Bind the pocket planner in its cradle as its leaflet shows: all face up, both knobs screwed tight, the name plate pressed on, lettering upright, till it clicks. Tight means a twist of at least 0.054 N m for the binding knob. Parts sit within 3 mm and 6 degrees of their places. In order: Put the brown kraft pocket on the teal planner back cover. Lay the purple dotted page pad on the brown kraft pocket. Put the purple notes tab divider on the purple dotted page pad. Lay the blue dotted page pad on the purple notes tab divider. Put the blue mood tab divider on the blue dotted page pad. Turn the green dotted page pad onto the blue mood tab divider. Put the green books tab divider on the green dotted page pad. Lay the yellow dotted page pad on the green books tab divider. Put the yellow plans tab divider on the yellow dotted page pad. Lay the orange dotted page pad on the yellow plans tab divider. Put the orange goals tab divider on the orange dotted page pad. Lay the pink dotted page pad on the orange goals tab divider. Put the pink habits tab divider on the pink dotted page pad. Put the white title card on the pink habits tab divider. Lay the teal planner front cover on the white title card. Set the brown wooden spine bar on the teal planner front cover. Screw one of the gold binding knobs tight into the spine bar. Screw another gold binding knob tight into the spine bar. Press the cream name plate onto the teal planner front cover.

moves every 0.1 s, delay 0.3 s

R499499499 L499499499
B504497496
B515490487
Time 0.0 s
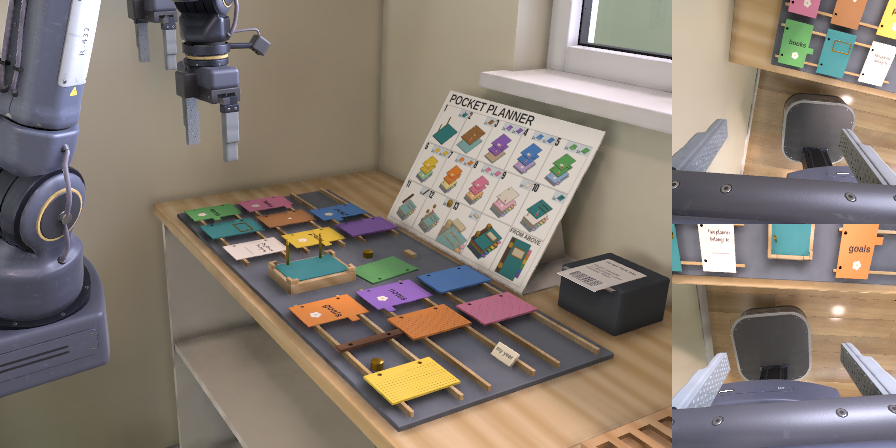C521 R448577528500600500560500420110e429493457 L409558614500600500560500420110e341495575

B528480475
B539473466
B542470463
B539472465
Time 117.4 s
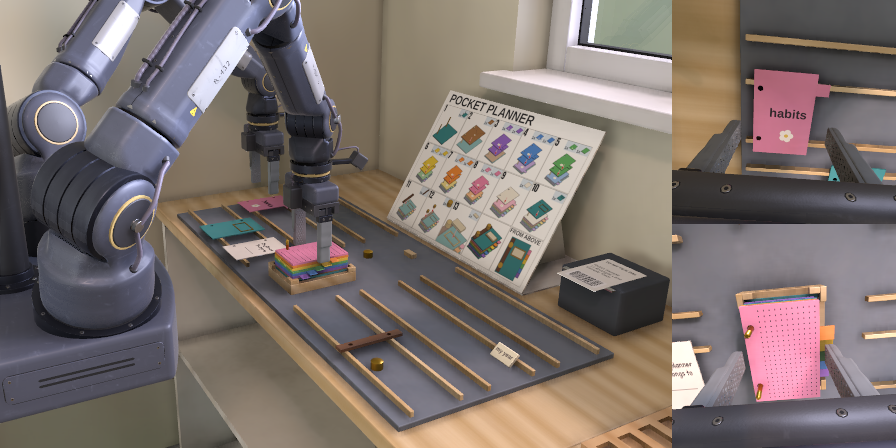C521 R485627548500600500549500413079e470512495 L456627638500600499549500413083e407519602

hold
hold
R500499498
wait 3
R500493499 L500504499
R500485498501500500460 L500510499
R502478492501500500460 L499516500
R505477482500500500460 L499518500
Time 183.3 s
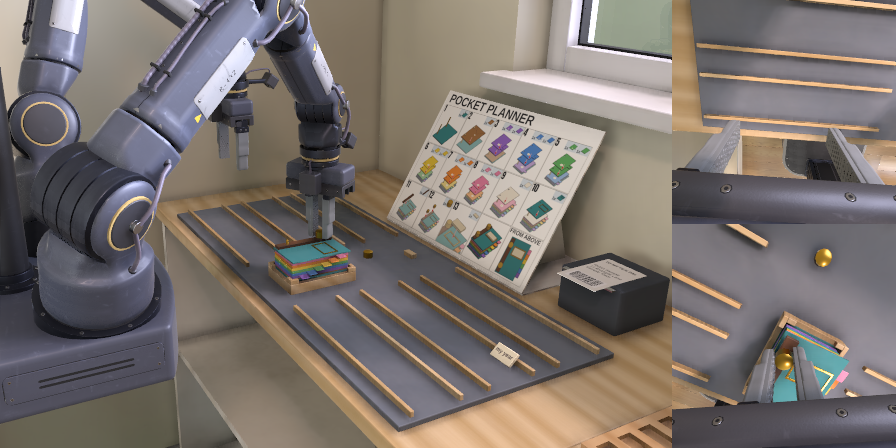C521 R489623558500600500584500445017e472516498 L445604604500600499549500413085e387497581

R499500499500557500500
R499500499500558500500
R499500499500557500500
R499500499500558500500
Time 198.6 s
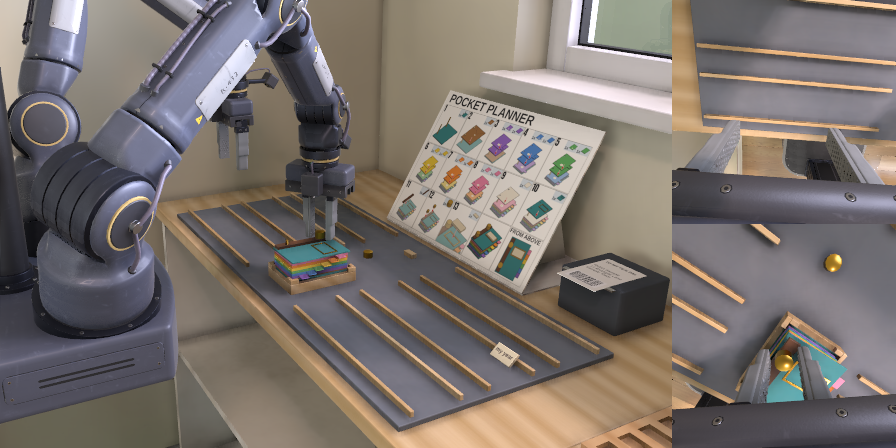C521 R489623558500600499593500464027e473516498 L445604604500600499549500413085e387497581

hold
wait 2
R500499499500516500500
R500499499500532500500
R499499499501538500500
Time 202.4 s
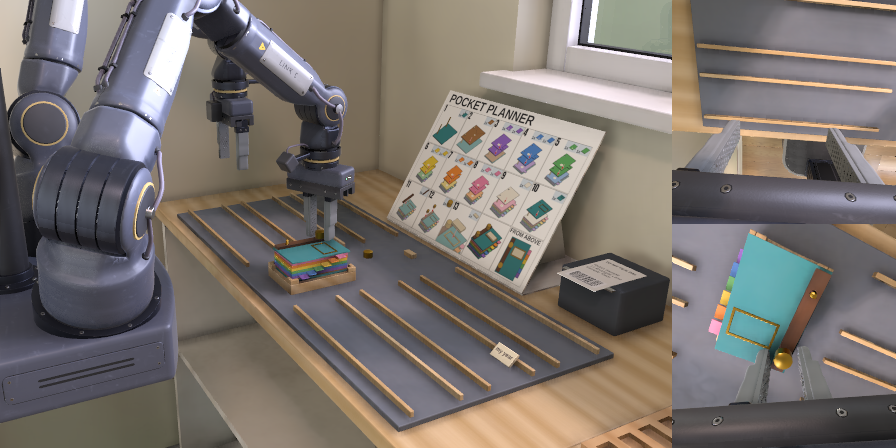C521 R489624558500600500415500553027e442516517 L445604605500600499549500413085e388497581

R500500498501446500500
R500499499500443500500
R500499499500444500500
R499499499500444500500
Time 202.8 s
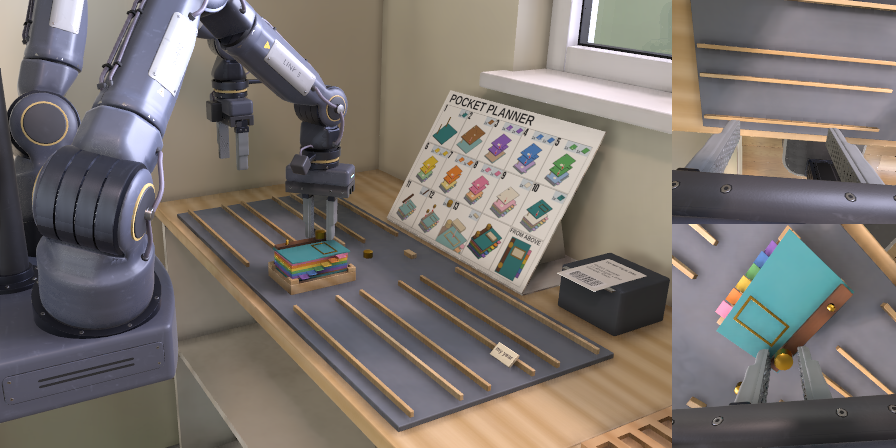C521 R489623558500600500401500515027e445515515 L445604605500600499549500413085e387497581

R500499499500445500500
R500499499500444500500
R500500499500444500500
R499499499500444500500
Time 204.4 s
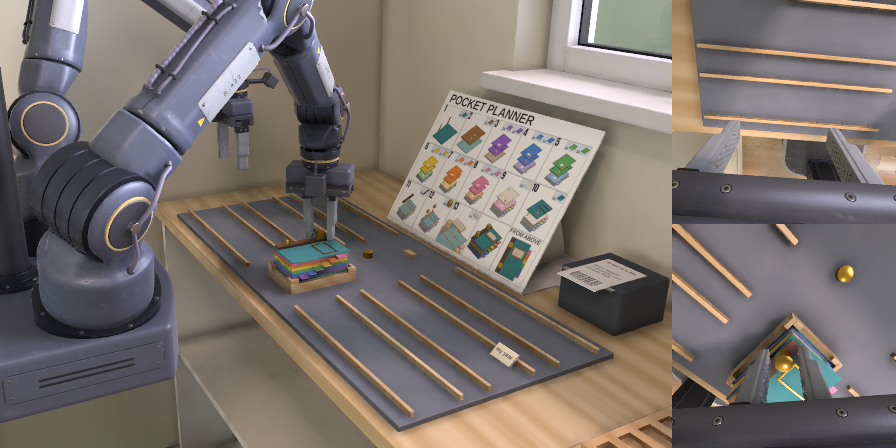C521 R489624558500600500600500491027e475517497 L445604605500600499549500413085e387497581

hold
R500500499500500500483
hold
hold
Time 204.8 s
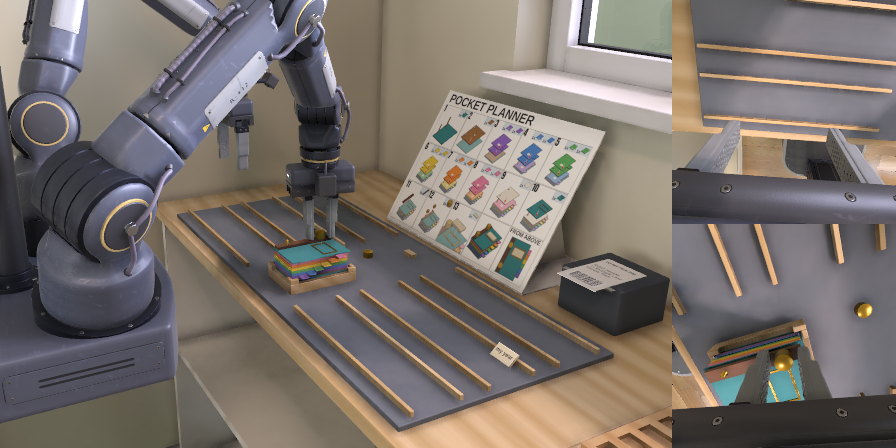C521 R489623557500600500595500530027e478519495 L445604604500600499549500413085e387497581

hold
hold
hold
hold
hold
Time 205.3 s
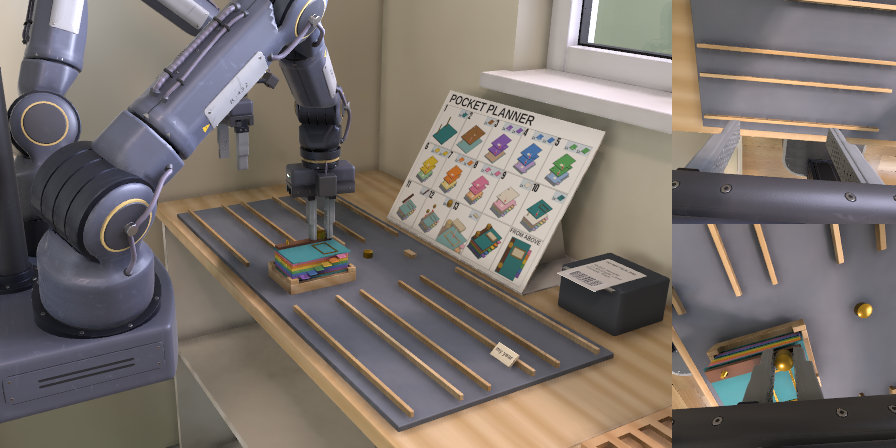C521 R489624558500600500595500530017e479519495 L445604604500600499549500413085e387497581

R499499499500518500500
R499499499500536500500
R499499499500545500500
R499499499500544500500
R499499499500545500500
R499499499500545499500
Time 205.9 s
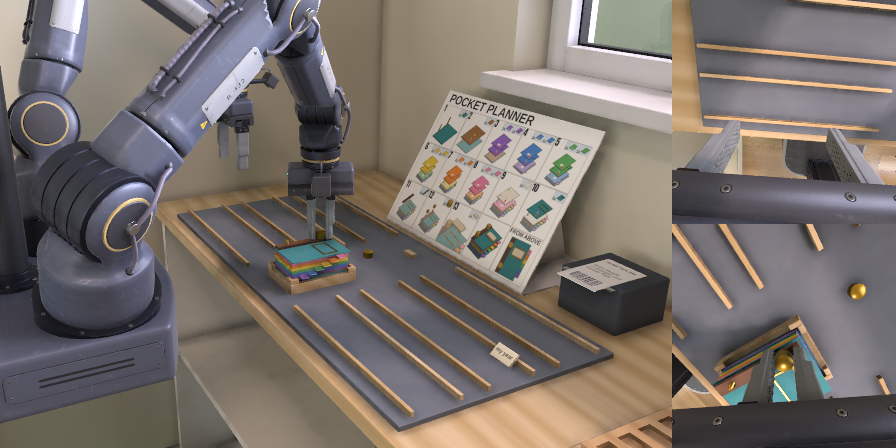C521 R489624557500600500600500499018e477518496 L445604604500600499549500413085e387497581

R499499499500542500500
R499499500500538500500
R500499499500537500500
R499499499500536499500
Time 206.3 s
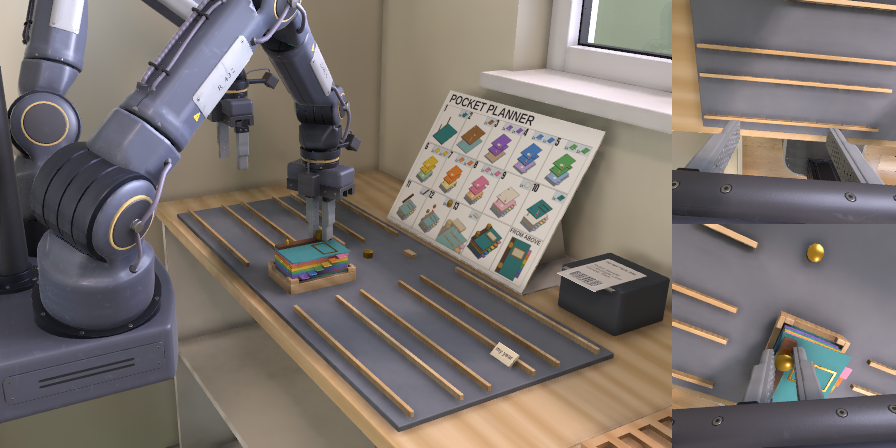C521 R489624557500600499584500446018e471515499 L445604604500600499549500413085e387497581

R499499499500536500500
R499499499500535500500
R500499499501530500500
R500499499500523499500
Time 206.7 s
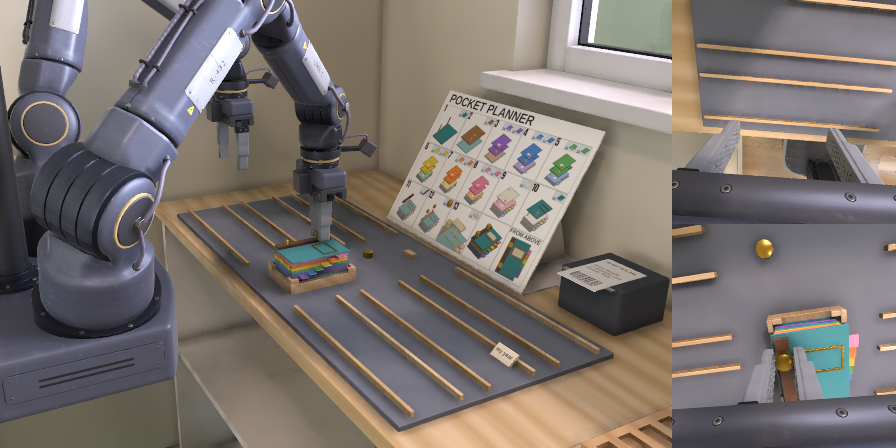C521 R489624557500600499539499408018e466514502 L445604604500600499549500413085e387497581

R500499500500516500500
R499499500500510500500e501501500
R500499499501506500500
R500499499500504500500
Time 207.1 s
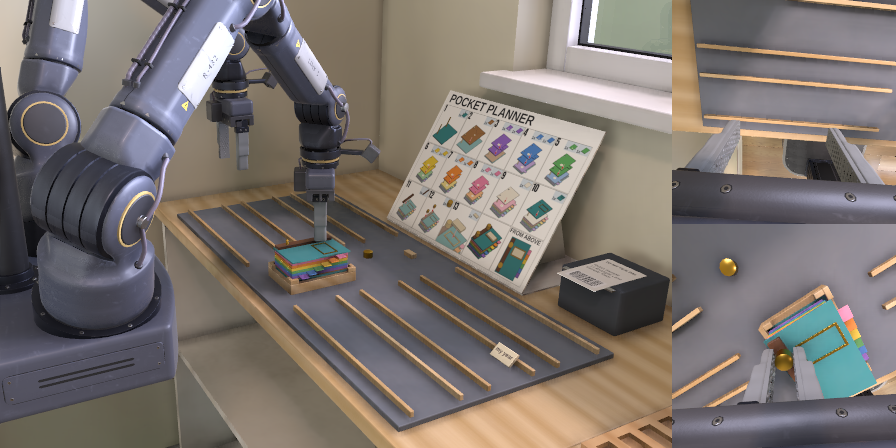C521 R489623557500600499500499400017e462513504 L445604604500600499549500413085e387497581

R500499499500502500500
hold
hold
R499499499500523500500
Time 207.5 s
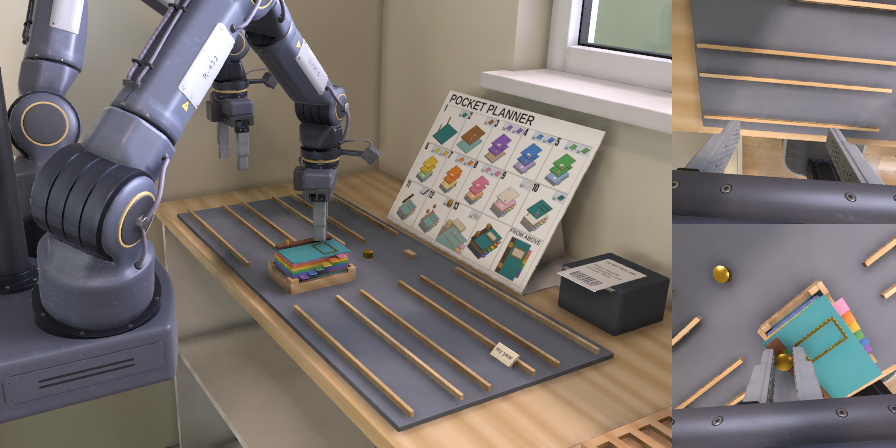C521 R489623557500600499492499400017e462513504 L445604604500600499549500413085e387497581

R499499499500546500500
R499500499500556500500
R500500499500556499500
R500500499500557499500
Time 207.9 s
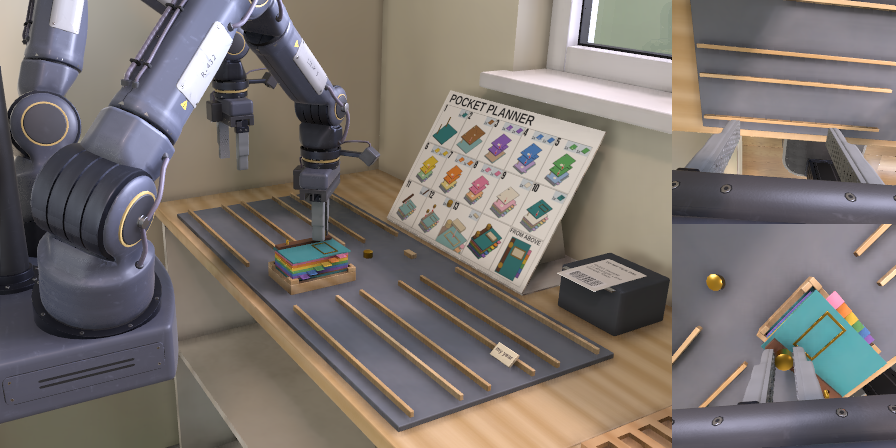C521 R489623557499600500471499404018e461513505 L445604604500600499549500413085e387497581

R500500499500558500500
R500500499500558500500
R499499499500556500500
R499499499500557500500
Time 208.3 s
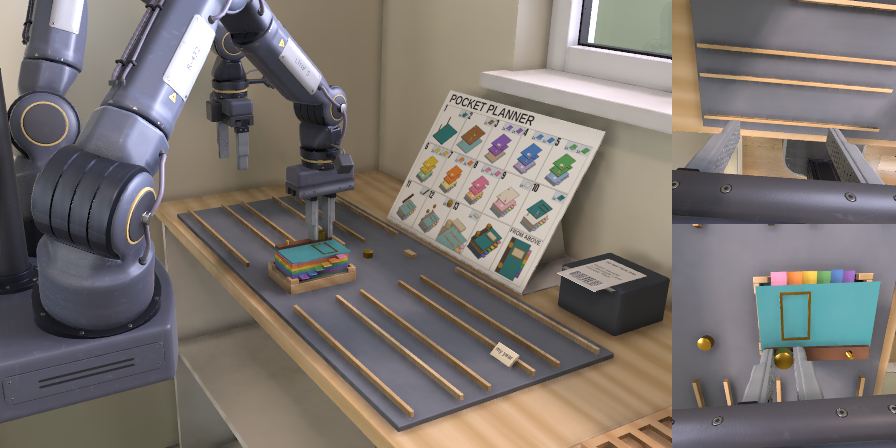C521 R489624558500600500410500456018e453513510 L445604605500600499549500413085e387497581

R499500498500554500515
R499500499500535500509
R499499499500513500500
hold
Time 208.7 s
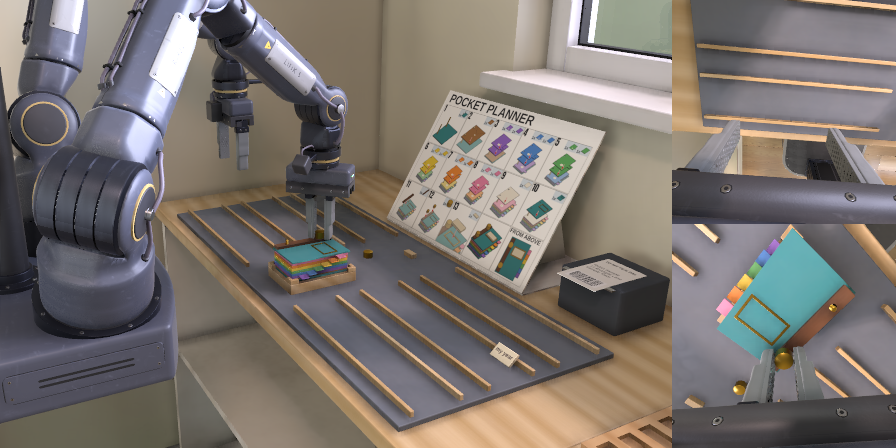C521 R489624558499600500406499534018e445515515 L445604605500600499549500413085e387497581

hold
hold
R500500499500496500500
R500500499500478500500
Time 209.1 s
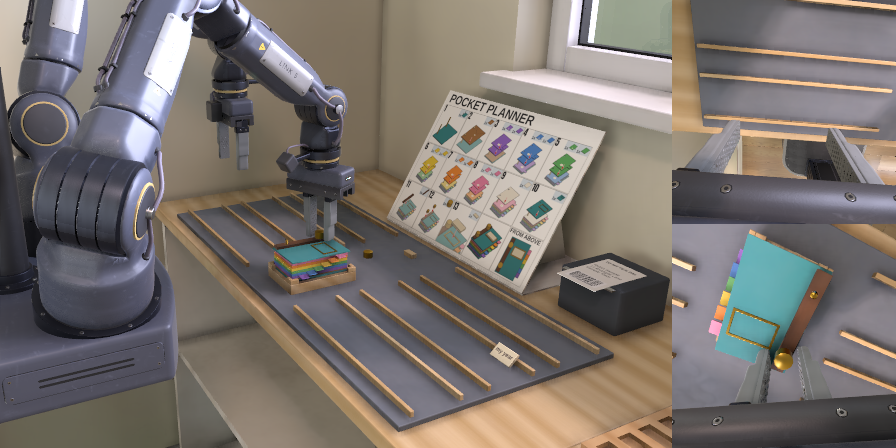C521 R489624558500600500415500553026e442516517 L445604605500600499549500413085e387497581

R500500498500458500500
R500499498501447500500
R500499499501444500500
R500500499500443500500
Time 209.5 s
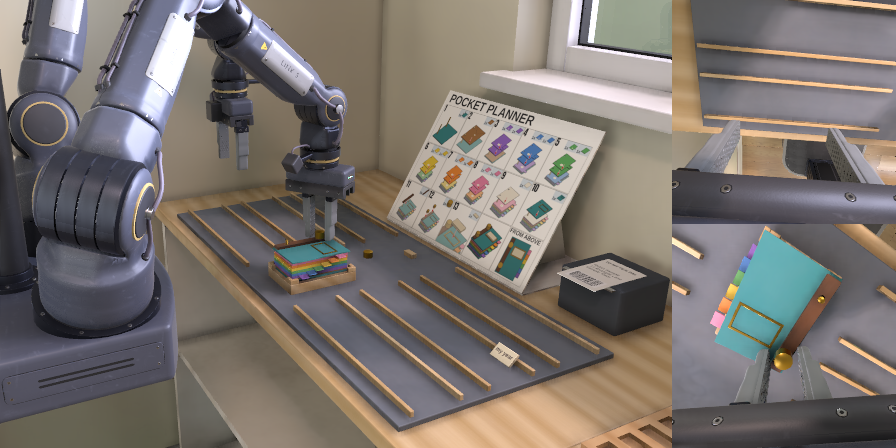C521 R489624558500600500409500542027e443516517 L445604605500600499549500413085e387497581

R500500499500444500500
R499500499500444500500
R499500499500444500500
R499499499500444500500
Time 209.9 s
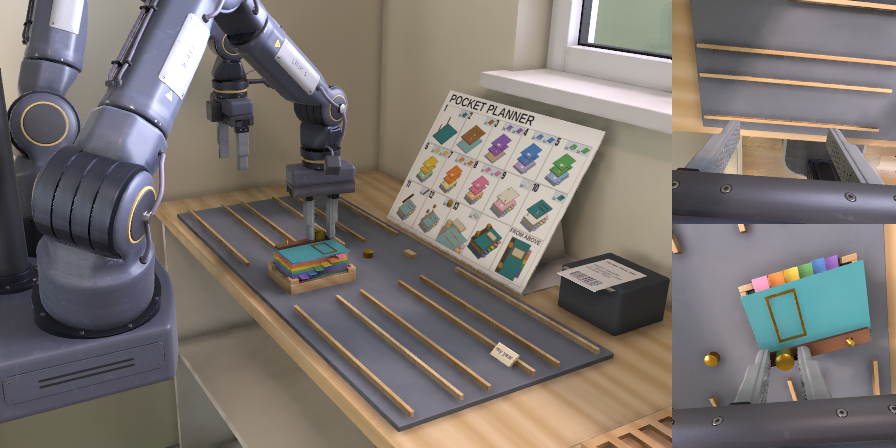C521 R489624557500600500410500457027e451514512 L445604605500600499549500413085e387497581

R500499499500445501500
R500500499500444501500
R500500499500445500500
R499500499500443500500
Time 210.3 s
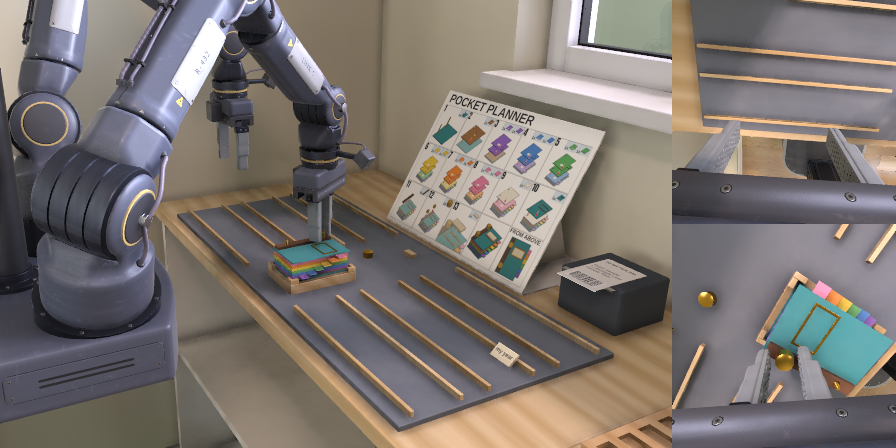C521 R489624558500600500468500405027e458513507 L445604605500600499549500413085e387497581

R499499499500444500500
R500499499500445500500
R499499498500445500500
R499500499500444501500
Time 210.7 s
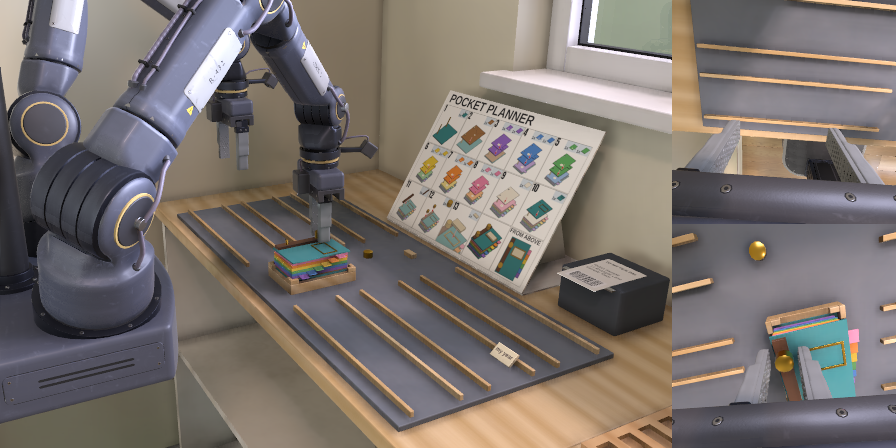C521 R489624558500600499546499411027e466514502 L445604605500600499549500413085e387497581

R500499499500445500500
R500500499500443500500
R499500499500448500500
R499500499500467500500
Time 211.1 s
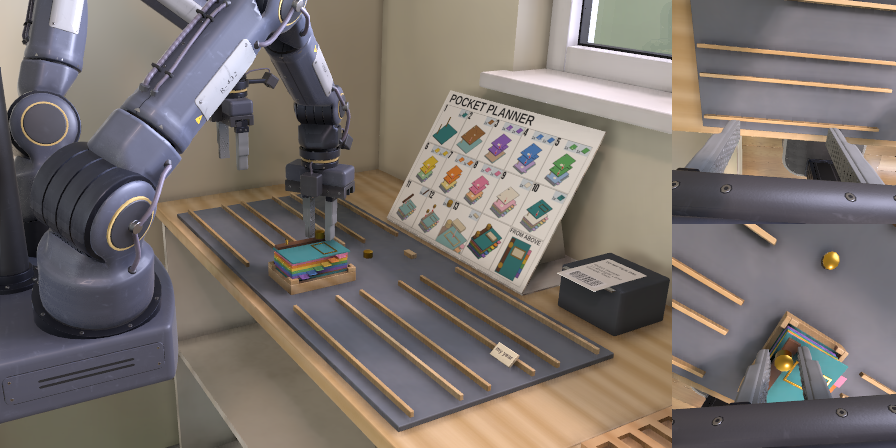C521 R489624558500600500596500471027e473516498 L445604604500600499549500413085e387497581

hold
hold
R500500498500500500483
hold
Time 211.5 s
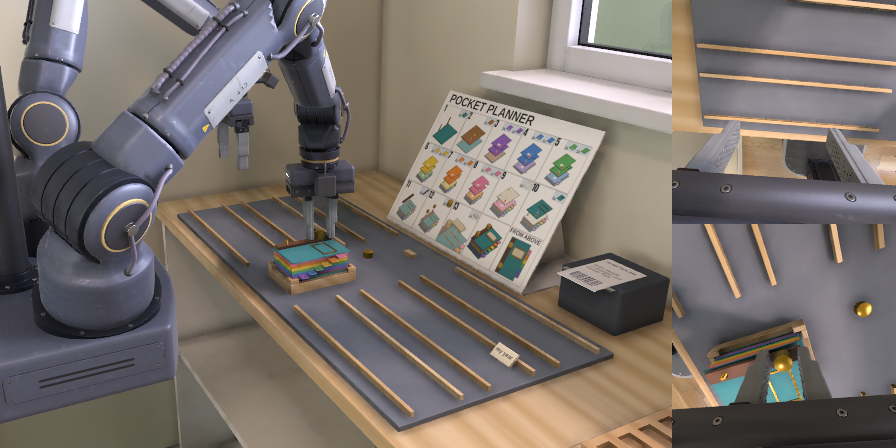C521 R489624558500600500595500530027e478519495 L445604604500600499549500413085e387497581

hold
hold
R500500499
hold
hold
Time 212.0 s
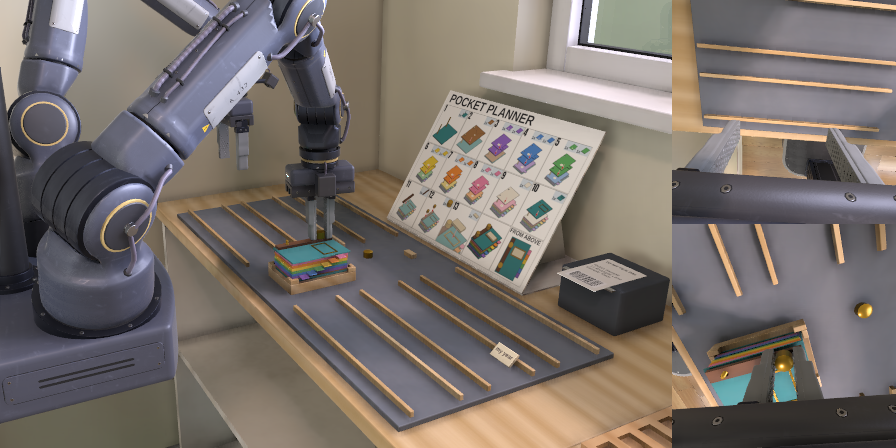C521 R489624557500600500595500530017e478519495 L445604604500600499549500413085e387497581

hold
R500500499500501500514
R500500499500500500506
R500500499500500500500
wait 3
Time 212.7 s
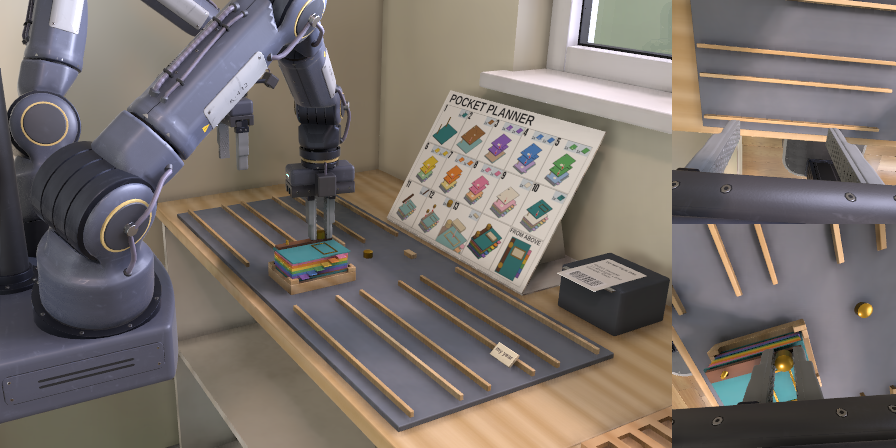C521 R489624557500600500595500530017e478519495 L445604604500600499549500413085e387497581

R500499499
R500497499
R500496499500500500477
hold
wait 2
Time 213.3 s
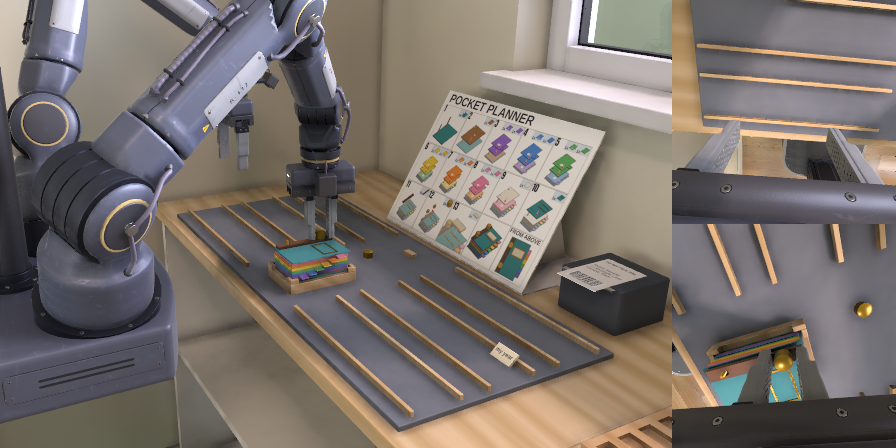C521 R489624557500600500595500530023e478519495 L445604604500600499549500413085e387497581

hold
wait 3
R499499499500511500500
R499499499500522500500
R499499500501528500500
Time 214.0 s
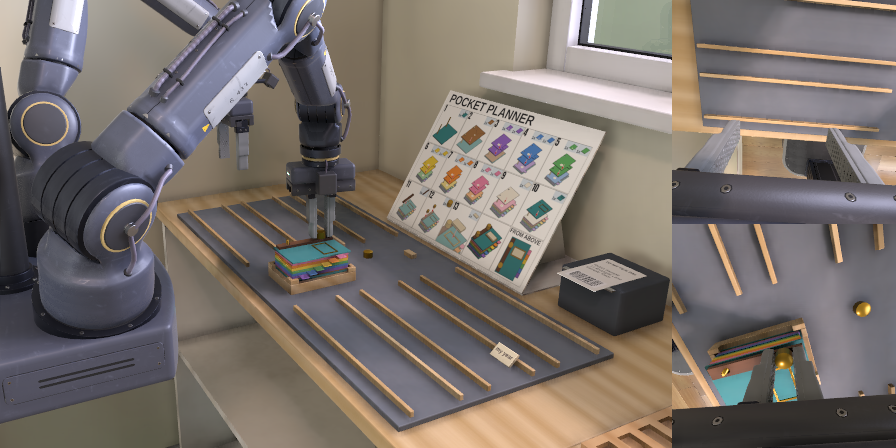C521 R489623557500600499595500530017e478518495 L445604604500600499549500413085e387497581

R499499500501527500500
R499499499500496500500
hold
hold
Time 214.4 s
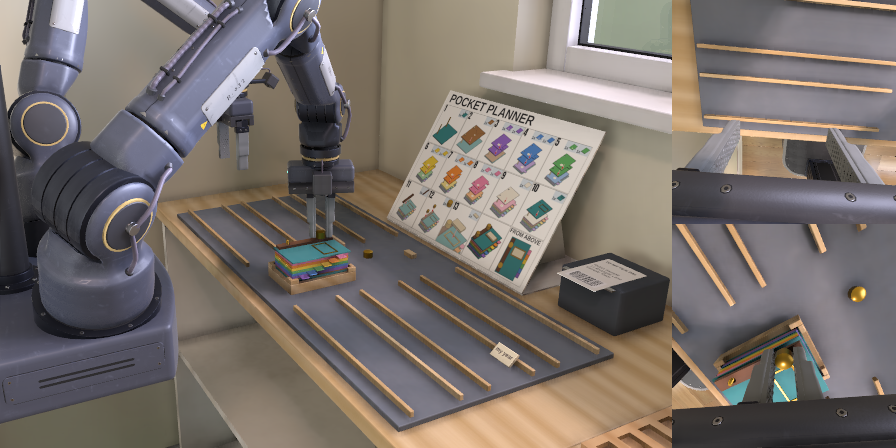C521 R489623558500600500600500505017e476517496 L445604604500600499549500413085e387497581

hold
hold
R501499498500510500500
R501499498500521500500
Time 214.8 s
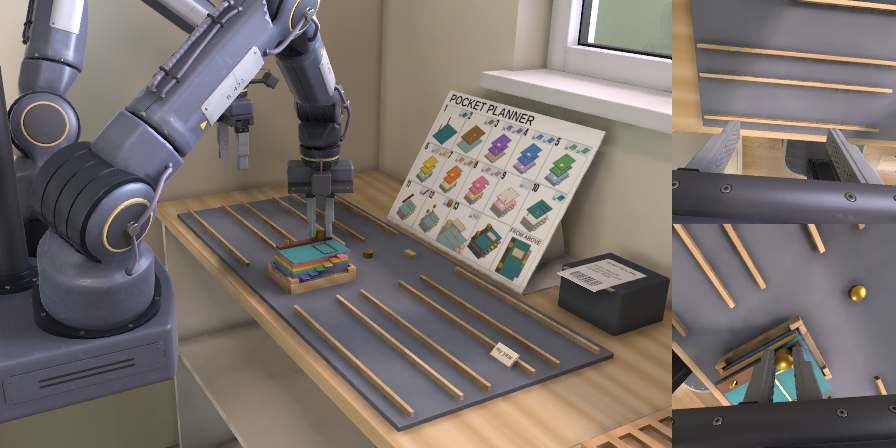C521 R489623558500600500600500508017e476517496 L445604604500600499549500413085e387497581

R500499498500527500500
R500499499500527500500
R500499499500524500500
R500499499500520499500
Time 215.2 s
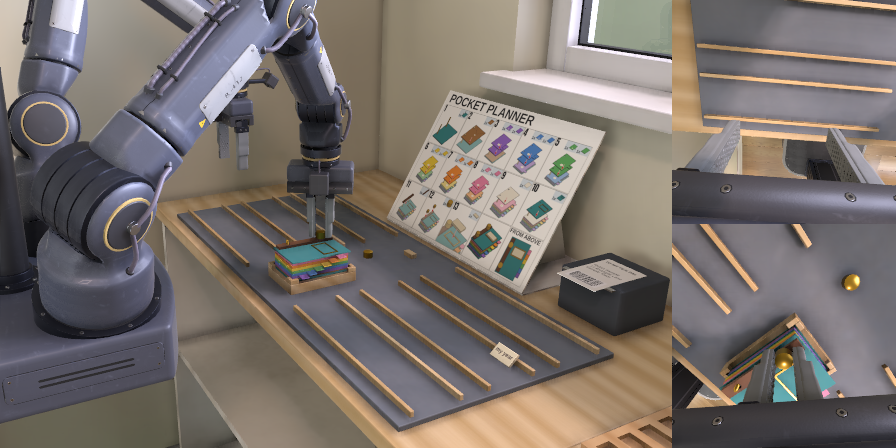C521 R489623557500600500599500490017e476517496 L445604604500600499549500413085e387497581

R500499499500515499500
R500499499500511500500
R500499499500507500500
R500499499500505500500
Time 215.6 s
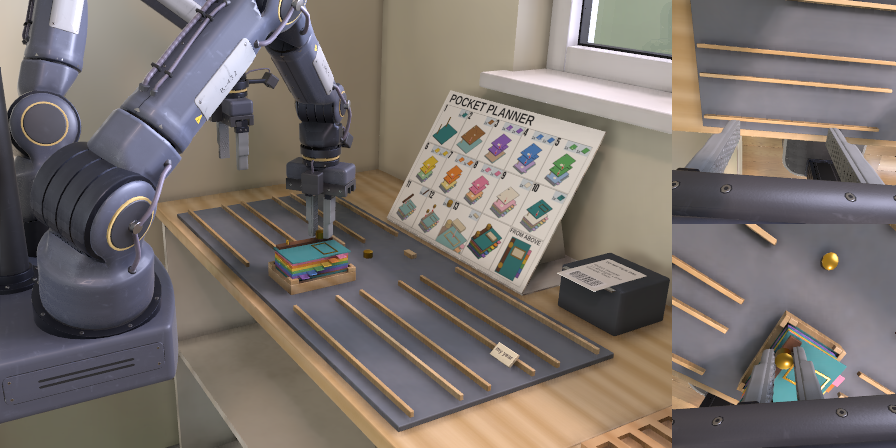C521 R489623557500600499591500459018e473516498 L445604604500600499549500413085e387497581

hold
hold
R500499499500500500516
hold
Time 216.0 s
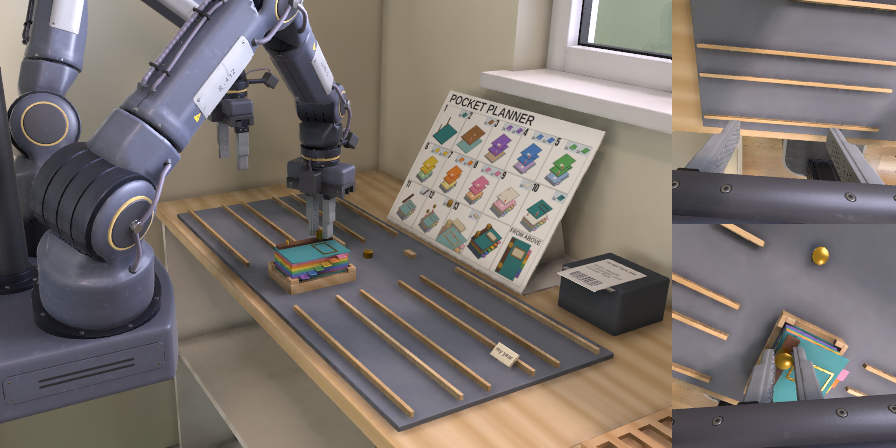C521 R489623557500600499587500451017e472515498 L445604605500600499549500413085e387497581

hold
hold
hold
hold
hold
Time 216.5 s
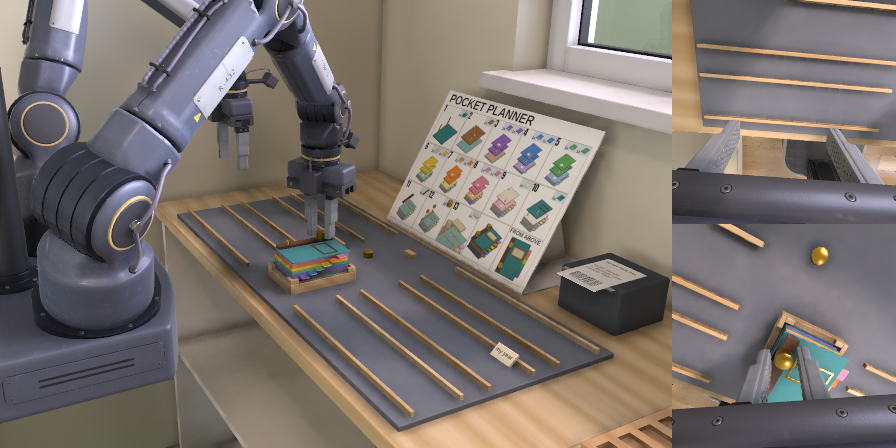C521 R489623557500600499587500451025e472515499 L445604604500600499549500413085e387497581

hold
R499494499
R500487499500500500503
R504482502501503500500
R510482505501508500500
R518488510500513500500
R523495514500516500500
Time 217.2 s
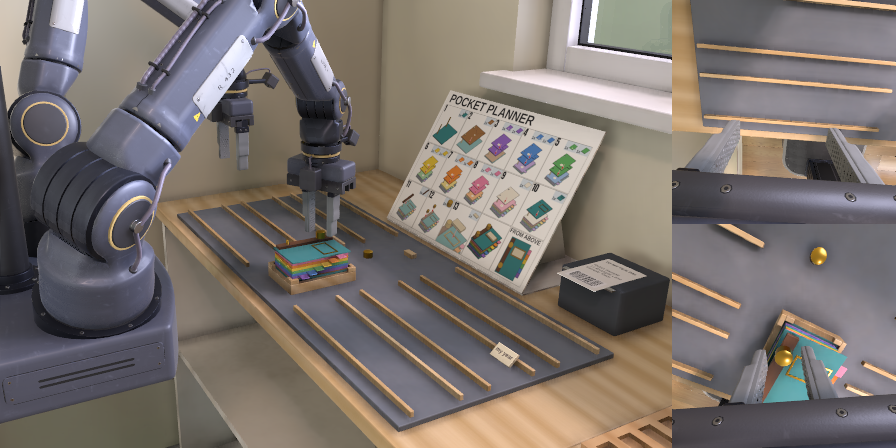C521 R489620557500600499587500451033e471514498 L445604605500600499549500413085e387497581

R525500515500518500500
R525502514500519500500
R523504514500519499500
R520508512500518499500
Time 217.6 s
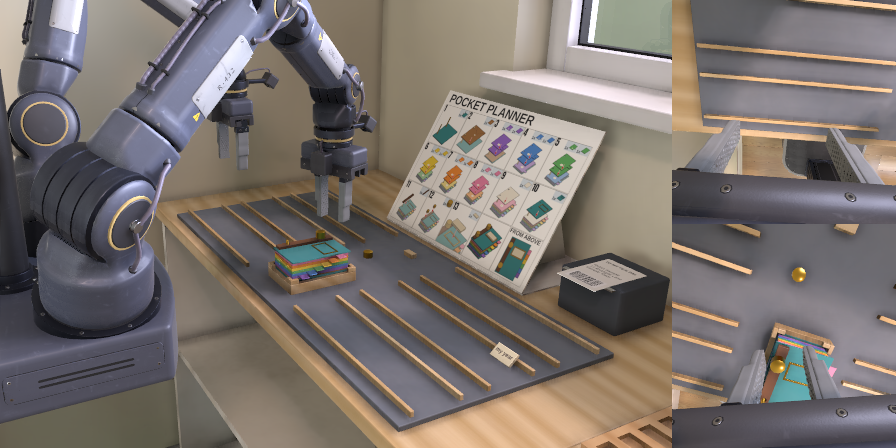C521 R496615562499600500578500437036e472516499 L445604604500600499549500413085e387497581

R519515511500515500500
R518522510500510500500
R512521507501505500500
R506516503501503499500
